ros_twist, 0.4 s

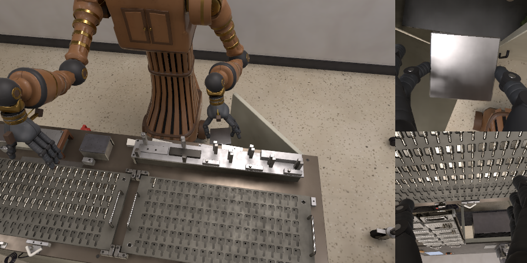R 762 -230 982, 34 1 -94, -1 100 1, 126, tips 0 -75 145, 23 74 147, 0 74 147, -23 74 147. L 445 340 739, 46 19 -87, 11 -98 -15, 83, tips 0 54 145, 23 -78 145, 0 -47 147, -23 -78 145. Camera 1098 355 1758, -54 -9 -84, -14 99 -2

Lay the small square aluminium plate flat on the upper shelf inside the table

right_twist: {linear: {x: 0.000, y: 0.000, z: 0.000}, angular: {x: 0.00, y: 0.00, z: 0.00}}
right_gripper: {position: 0.126}
right_thumb: {thumb_x: 0.000, thumb_y: 0.000, thumb_z: 0.000}
right_index: {index_x: 0.000, index_y: 0.000, index_z: 0.000}
right_middle: {middle_x: 0.000, middle_y: 0.000, middle_z: 0.000}
right_ring: {ring_x: 0.000, ring_y: 0.000, ring_z: 0.000}
left_twist: {linear: {x: 0.037, y: 0.014, z: -0.236}, angular: {x: 0.16, y: 0.00, z: 0.20}}
left_gripper: {position: 0.069}
left_thumb: {thumb_x: 0.000, thumb_y: 0.000, thumb_z: 0.000}
left_index: {index_x: 0.000, index_y: 0.000, index_z: 0.000}
left_middle: {middle_x: 0.000, middle_y: 0.000, middle_z: 0.000}
left_ring: {ring_x: 0.000, ring_y: 0.000, ring_z: 0.000}
